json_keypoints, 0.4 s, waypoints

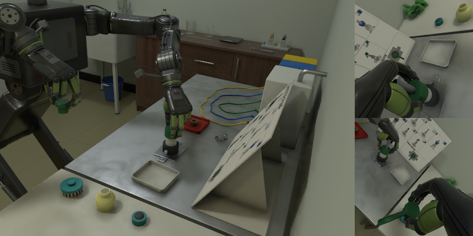R 341 -232 224, -1 0 -100, 97 26 -1, 30, tips 15 23 124, 24 68 126, 6 69 125, -10 43 56, -22 42 51. L 545 12 85, 0 0 -100, -76 65 0, 37, tips 16 -20 124, 25 -72 125, 7 -72 125, -10 -43 56, -22 -42 51. Base. Camera 910 -747 563, -37 81 -46, 89 45 7
{"right": {"points": [342.3, -232.3, 344.0, 317.0, -238.5, 224.2, 365.7, -225.4, 223.9], "thumb": [15.4, 22.9, 124.4], "index": [23.6, 67.6, 125.7], "middle": [6.2, 69.2, 124.9], "ring": [-10.0, 43.0, 55.9], "little": [-22.0, 41.8, 50.7]}, "left": {"points": [545.3, 12.6, 204.8, 523.7, 30.8, 84.8, 567.0, -6.1, 84.8], "thumb": [16.0, -20.2, 124.4], "index": [24.9, -71.8, 125.5], "middle": [7.1, -72.3, 125.4], "ring": [-9.9, -43.2, 55.8], "little": [-22.0, -42.3, 50.7]}, "base": [0.0, 0.0, 0.000]}

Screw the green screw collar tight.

{"right": {"points": [342.1, -232.0, 344.2, 324.0, -236.4, 224.3, 358.4, -227.2, 224.1], "thumb": [16.5, 40.9, 119.7], "index": [21.7, 57.5, 122.7], "middle": [6.5, 61.3, 122.9], "ring": [-10.2, 43.3, 55.8], "little": [-21.6, 41.9, 50.6]}, "left": {"points": [545.2, 12.7, 205.5, 531.7, 28.9, 85.6, 558.5, -3.2, 85.5], "thumb": [19.4, -63.3, 106.1], "index": [21.3, -48.3, 118.2], "middle": [5.8, -50.7, 117.0], "ring": [-10.0, -43.4, 55.7], "little": [-21.5, -41.9, 51.0]}, "base": [0.1, 0.0, 0.000]}
